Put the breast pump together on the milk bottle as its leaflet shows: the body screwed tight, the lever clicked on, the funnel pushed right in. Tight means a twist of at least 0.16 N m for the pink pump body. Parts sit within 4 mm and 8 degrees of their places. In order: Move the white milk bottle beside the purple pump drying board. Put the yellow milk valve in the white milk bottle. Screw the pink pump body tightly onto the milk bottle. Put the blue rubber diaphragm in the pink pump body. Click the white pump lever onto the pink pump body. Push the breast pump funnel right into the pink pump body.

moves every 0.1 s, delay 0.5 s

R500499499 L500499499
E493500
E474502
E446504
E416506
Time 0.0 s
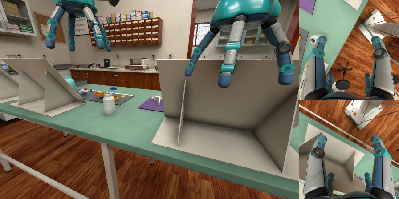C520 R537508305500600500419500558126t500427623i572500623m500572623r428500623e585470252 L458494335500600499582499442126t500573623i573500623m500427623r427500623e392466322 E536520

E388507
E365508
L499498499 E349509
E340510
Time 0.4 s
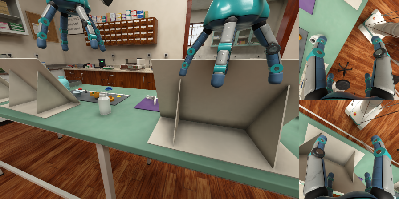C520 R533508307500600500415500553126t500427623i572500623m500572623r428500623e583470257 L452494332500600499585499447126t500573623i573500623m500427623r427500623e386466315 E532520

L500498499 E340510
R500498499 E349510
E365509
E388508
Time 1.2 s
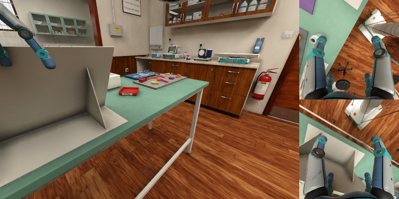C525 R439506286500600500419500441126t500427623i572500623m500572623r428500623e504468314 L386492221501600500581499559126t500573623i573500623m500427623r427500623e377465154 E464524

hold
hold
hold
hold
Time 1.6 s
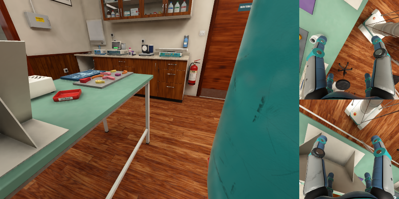C526 R423506261500600500444500417126t500427623i572500623m500572623r428500623e474467310 L395491181501600500555499583126t500573623i573500623m500427623r427500623e410464115 E444526

hold
E510500
E531499
E560498
E590497
E617497
E639496
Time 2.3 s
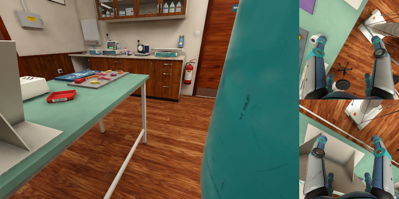C526 R422506260500600500446500416126t500427623i572500623m500572623r428500623e472467310 L396491179501600500554499584126t500573623i573500623m500427623r427500623e412464114 E443526

E653495
E659495
E658495
E649495
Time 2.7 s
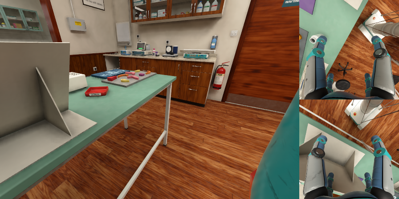C526 R434506280500600500425500434126t500427623i572500623m500572623r428500623e496468314 L387492210501600500575499566126t500573623i573500623m500427623r427500623e384464142 E459525

E632496
E607497
E577498
E545499
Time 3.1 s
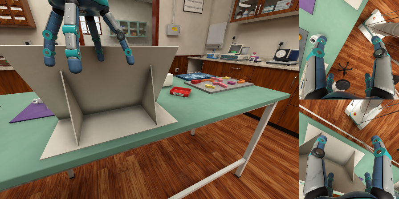C524 R481506310500600500400500494126t500427623i572500623m500572623r428500623e551468299 L400492284501600499600499506126t500573623i573500623m500427623r427500623e357465233 E497524

hold
hold
hold
hold
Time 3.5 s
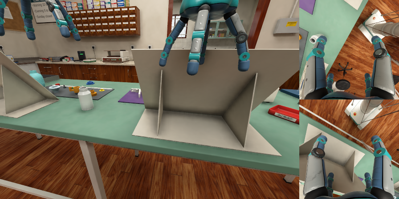C523 R528507308500600500413500549126t500427623i572500623m500572623r428500623e581468262 L446492329500600499588499452126t500573623i573500623m500427623r427500623e382465309 E529523

hold
hold
L497510516500495500500t500496500i496500500m500504500r504500500e494495495
L494523532500489500500t500488500i488500500m500512500r512500500e494490493
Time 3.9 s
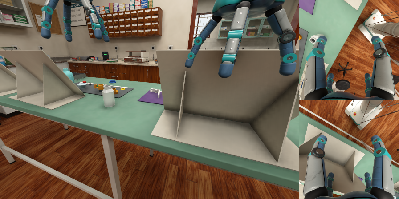C523 R537507305500600500419500558126t500427623i572500623m500572623r428500623e585469253 L458492335500600499582499442126t500573623i573500623m500427623r427500623e392465322 E536523

L493527539500479500500t500488500i488500500m500512500r512500500e498498498
L494527540501469500500t500490500i489500500m500511500r511500500e502511504
L495528540501464500500t500494500i489500500m500511500r511500500e507515508
L494528540500463500500t500495500i489500500m500511500r511500500
L493527540501463500500t500495500i489500500m500511500r511500500
L492528540501463500500t500494500i489500500m500511500r511500500
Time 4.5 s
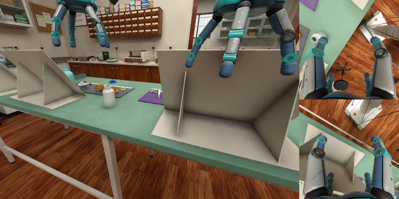C523 R537507305500600500419500558126t500427623i572500623m500572623r428500623e585469253 L457498342500600499586499449122t500568624i568500624m500432624r432500624e390463321 E536523

L493527539501464500500t500493500i491500500m500509500r509500500
L494527538501466500500t500492500i495500500m500505500r505500500
L495527539501474500500t500491500i497500500m500503500r503500500
L495526536501483500500t500501499i496500499m500504499r504500499
